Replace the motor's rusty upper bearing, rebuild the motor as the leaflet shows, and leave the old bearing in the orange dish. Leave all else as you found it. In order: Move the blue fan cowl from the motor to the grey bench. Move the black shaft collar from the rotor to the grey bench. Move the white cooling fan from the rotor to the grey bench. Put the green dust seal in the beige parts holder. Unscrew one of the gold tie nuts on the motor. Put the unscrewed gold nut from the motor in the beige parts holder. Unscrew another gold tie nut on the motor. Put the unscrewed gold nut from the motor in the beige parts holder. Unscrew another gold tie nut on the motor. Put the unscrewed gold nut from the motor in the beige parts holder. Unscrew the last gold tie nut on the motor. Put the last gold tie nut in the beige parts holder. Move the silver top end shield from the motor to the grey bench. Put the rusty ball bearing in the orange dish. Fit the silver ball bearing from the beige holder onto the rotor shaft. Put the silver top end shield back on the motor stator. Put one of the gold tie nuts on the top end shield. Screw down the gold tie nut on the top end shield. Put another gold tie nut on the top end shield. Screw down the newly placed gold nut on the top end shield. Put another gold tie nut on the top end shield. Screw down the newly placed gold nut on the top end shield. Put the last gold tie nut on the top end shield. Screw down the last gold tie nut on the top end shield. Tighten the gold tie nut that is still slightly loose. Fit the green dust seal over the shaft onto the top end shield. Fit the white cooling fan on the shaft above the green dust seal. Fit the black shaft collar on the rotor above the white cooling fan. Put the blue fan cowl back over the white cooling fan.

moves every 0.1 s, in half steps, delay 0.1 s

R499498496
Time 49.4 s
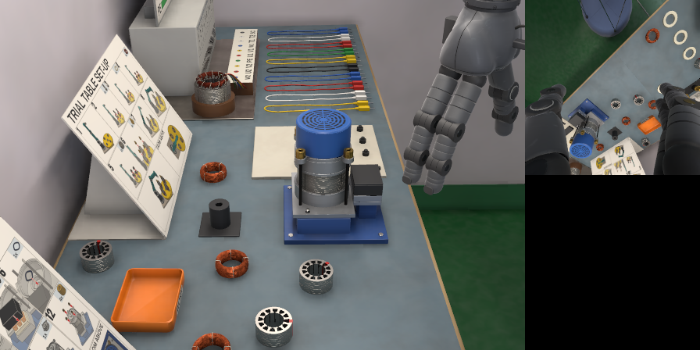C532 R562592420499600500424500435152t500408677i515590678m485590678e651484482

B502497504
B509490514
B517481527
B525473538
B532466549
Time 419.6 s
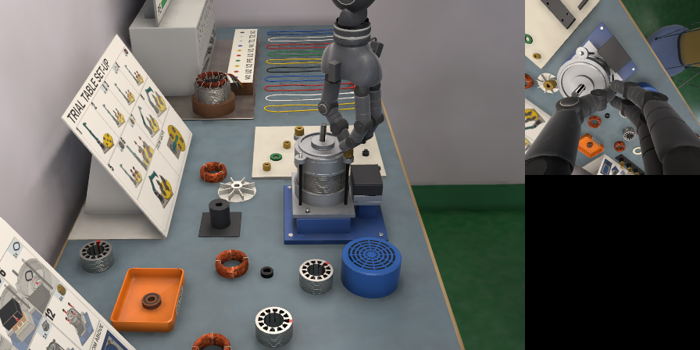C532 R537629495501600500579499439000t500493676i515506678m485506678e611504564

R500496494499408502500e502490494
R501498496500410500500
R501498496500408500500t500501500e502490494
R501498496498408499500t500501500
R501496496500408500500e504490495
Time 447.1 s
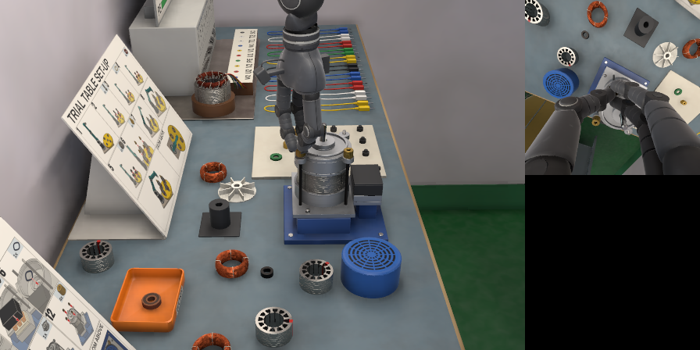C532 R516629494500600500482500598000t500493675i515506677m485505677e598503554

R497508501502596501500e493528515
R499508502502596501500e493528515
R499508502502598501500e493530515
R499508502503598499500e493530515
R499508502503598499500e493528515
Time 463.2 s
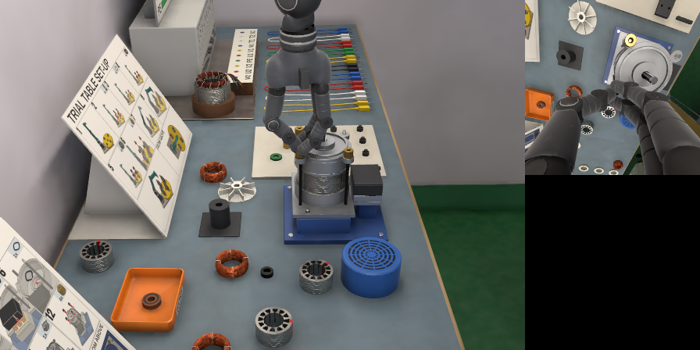C532 R515630495500600500600500497000t500495675i515506677m485505677e598503554

R506510500501596498500t500504499i500496498e494530517
R506510500501596498500m500496498e494530517
R504510499501596498500e493530517
R504510499501596498500e493530515
R505510497501596498500t500504499m500495498e493530515
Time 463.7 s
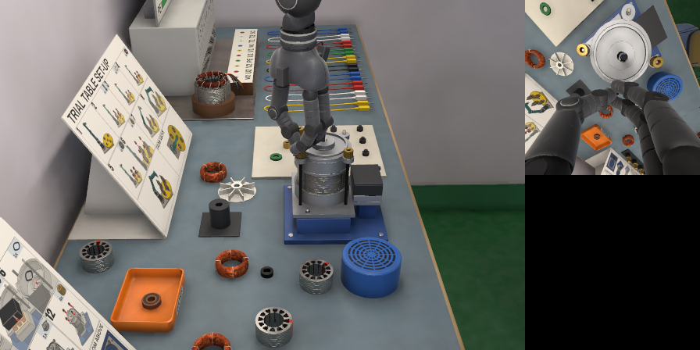C532 R515630496500600499560500420000t500495674i515506677m485506678e598509558

R506510496501596498500e493530515
R506510496501596498500e495530515
R504510495500596500500e497530516
R504510495500594500500e497530516
R502510494500596500500e494530513
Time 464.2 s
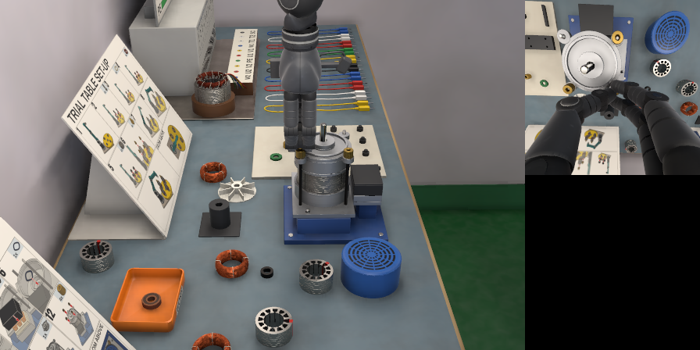C532 R516630496499600500474500403000t500495675i515506677m485506678e598514561

R502510494501596498500e494530513
R500510494500596500500e496528513
R500510494500596500500e498528514
R498510493500594500500e498528514
R497510495499594502500e498528514
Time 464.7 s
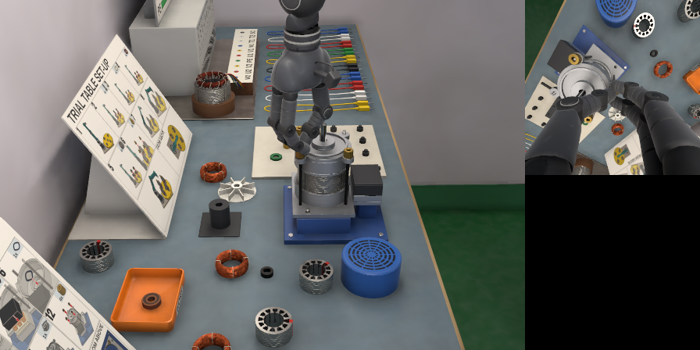C532 R517630495500600500408500460000t500494675i515506677m485505677e596519563

R497510495499598502500e498528514
R497510495500596500500t500506498e498526512
R497510495500570500500e499522510
R499510497499532502500
R499510497
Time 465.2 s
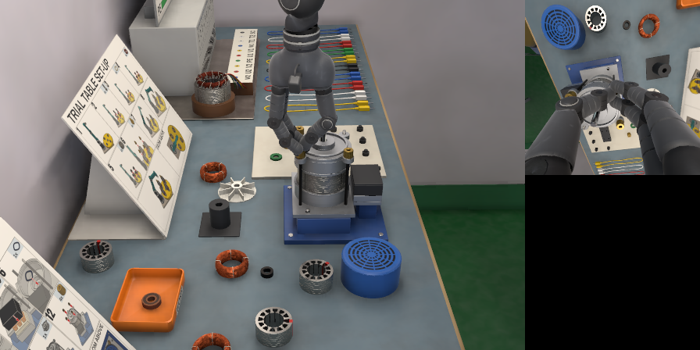C532 R517630495500600500406501534000t500494675i515505677m485505677e596522564

hold
hold
R498498499502496501500e503492499
R498490499502486501500e507470490
R501488498500458500500t500506498m500494498e513460487
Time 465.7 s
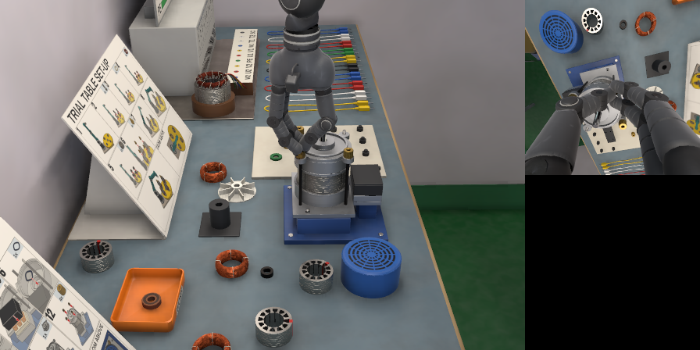C532 R516630495500600500405500532000t500494676i515505677m485505677e596519563

R503490499499430502500t500502500i500500501m500498500e511470491
R503492499499416502500i500500501e508482496
R503496499500410500500t500499500i500501500m500501500e502488494
R501498498500408500500t500498501
R499498497500408500500e504486495
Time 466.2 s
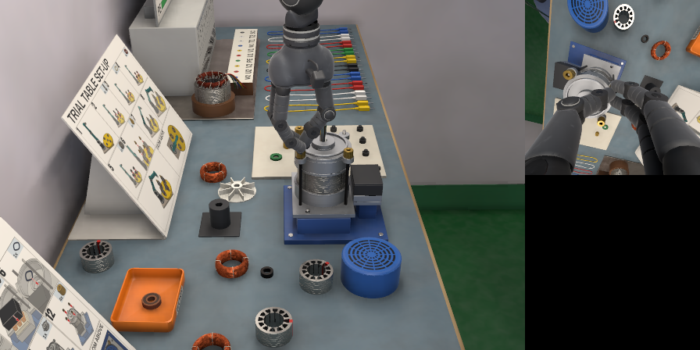C532 R516628495500600500408500462000t500494676i515507678m485506678e598512561

R501498498500408500500t500499500i500499500
R501496498500408500500t500500499m500499500e504484493
R501496498500408500500
R501498498500412500500t500501500
R499498497498414499500m500499499
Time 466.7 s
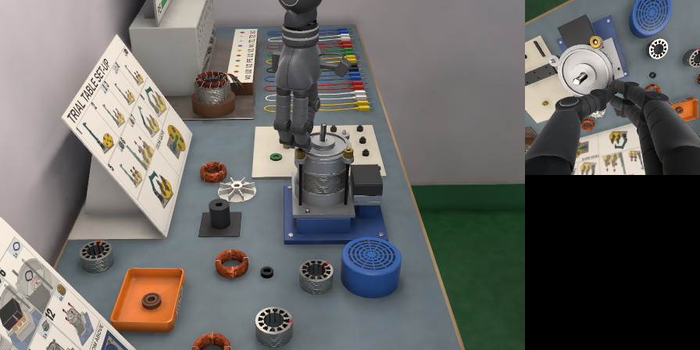C532 R516628496500600500471500404000t500492676i515507678m485506678e599508558

R499498497500412500500
R499498497500408500500
R501496496500406500500
R501496496499404502500e501484490
R499498496499404502500
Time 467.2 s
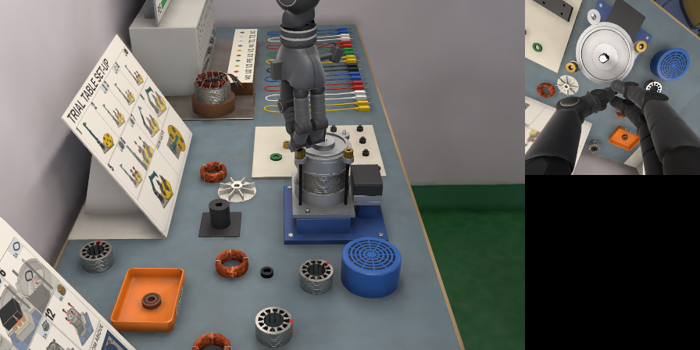C532 R516628496500600500555500417000t500493676i515507678m485506678e599504555

R501498496500404500500e500482485
R501498496500404500500
R501498496500404500500e500480485
R499496496500404500500
R501496496500402500500e500480485
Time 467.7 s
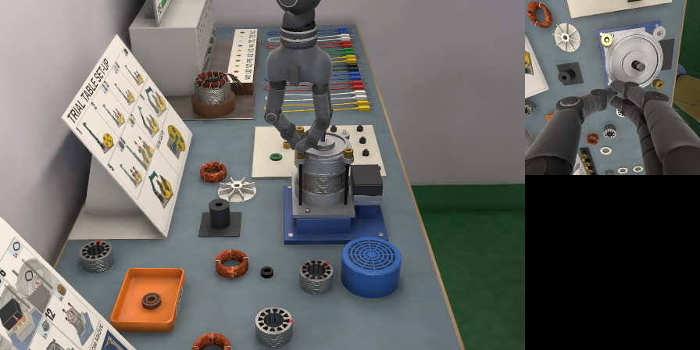C532 R516629495500600500600500495000t500493676i515507678m485506678e599498551

R503498497498404499500
R502498494498404499500e502482486
R501498496499404502500
R501496496499404502500e504480482
R503496497500404500500
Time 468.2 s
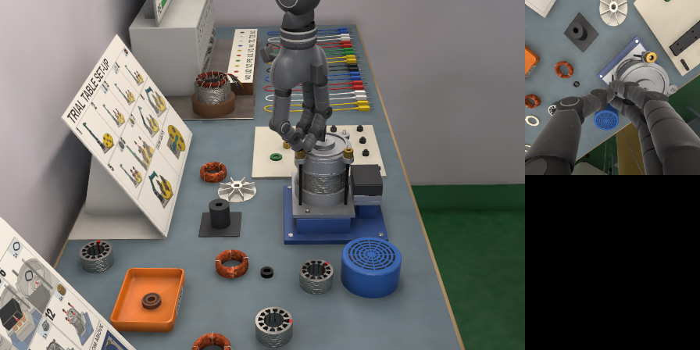C532 R516629495500600500564500577000t500493676i515507678m485506678e600491545

R504496495500404500500
R503498497500406500500e501480484
R503498499498404499500
R505498497498404499500e502478480
R505498497499404502500
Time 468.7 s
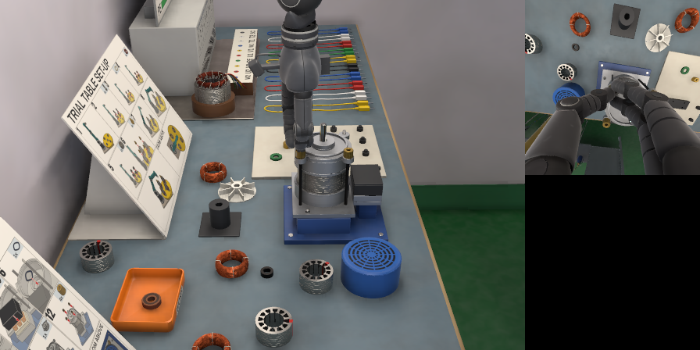C532 R516629495500600500476500597000t500493676i515507678m485506678e600485539

R503496499499404502500
R503502499500430500500
R501510498500470500500e489514507
R499514497500500500500e489532528
R499512497500520500500i500498499e491546541
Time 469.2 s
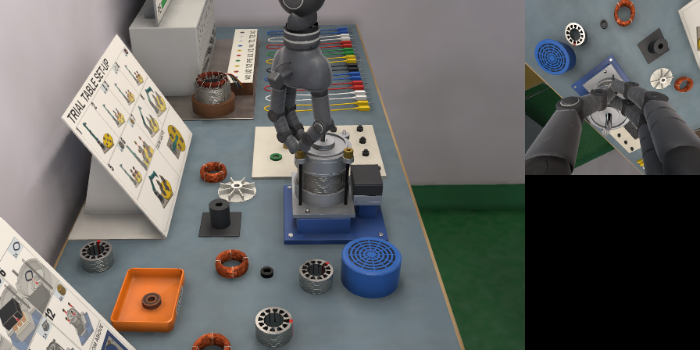C532 R516630495500600500426500567000t500493676i515507678m485506678e600484539

R499512497500544500500t500503499i500497499m500497499e488574563
R499512497502574501500t500504498i500496498m500496498e486600582
R498512499502590501500e486584563
R498512499502594501500t500505498i500496498m500496498e490550532
R498510499503596499500t500506498i500495498m500495498e490534518
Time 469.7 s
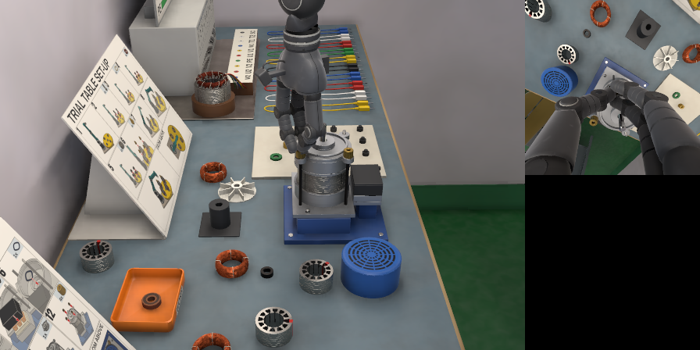C532 R516630494500600499476501597000t500493675i515506677m485505677e598501553

R498510499503596499500e491532516
R497510501502596501500e491530516
R499510502502596501500e493528515
R501510503503596499500e493528515
R501510503503596499500e493528515
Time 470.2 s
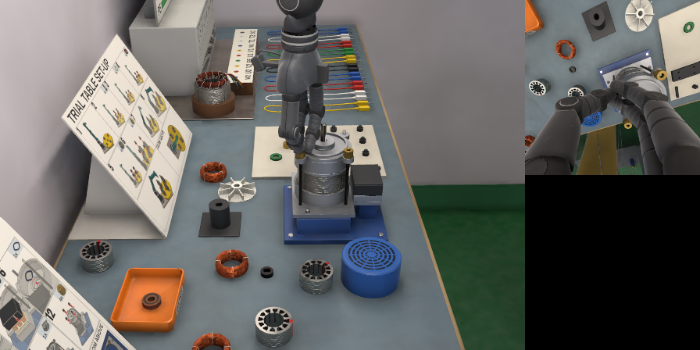C532 R515630494500600499561501579000t500495674i515506677m485505677e597507557

R501510503503596499500e493528515
R502510501503596499500e493520508
R504510501503594499500e495510503
R504510501501590498500e496514507
R504510501501590498500e496524513
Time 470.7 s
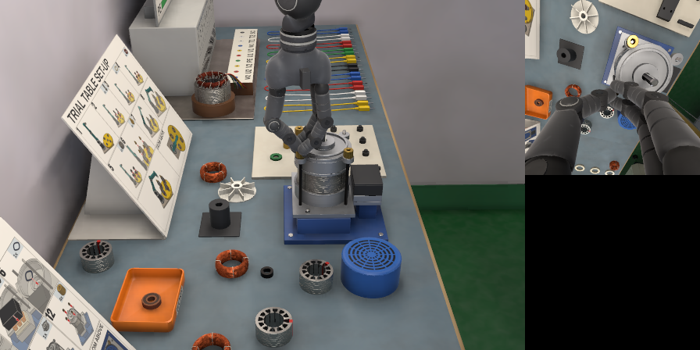C532 R515630495500600500600500502000t500495674i515506677m485505677e597510559

R504510501503592499500e494528513
R504510499503596499500e494528513
R505508497501596498500e496528513
R505508497501596498500e497528516
R505510497501596498500e496528513
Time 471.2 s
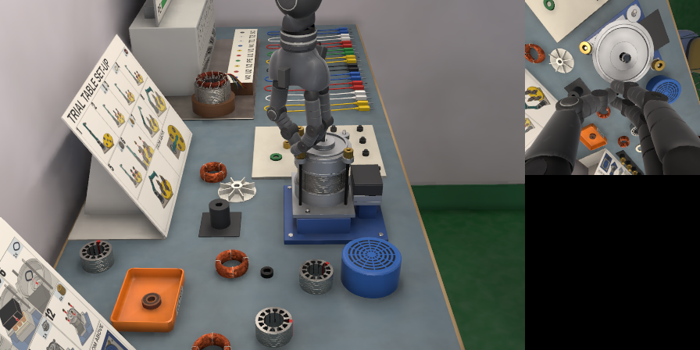C532 R515630496500600500565500424000t500495674i515506677m485505677e597515561

R505510497500596500500e500526515
R504510495500594500500e498528514
R504510495501596498500e494528511
R502510494501596498500e496528513
R502510494500596500500e498528514
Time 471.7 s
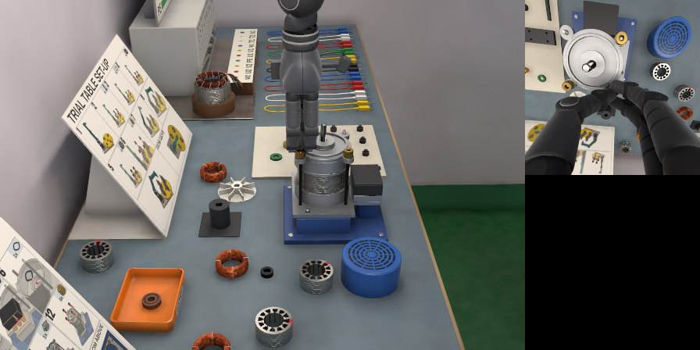C532 R516630496500600500481500402000t500495674i515505677m485505677e596520563

R502510494500596500500e498526512
R500510494500596500500e498526512
R499510496500596500500e500528515
R499510496499592502500e501520511
R499510496499590502500e504494499
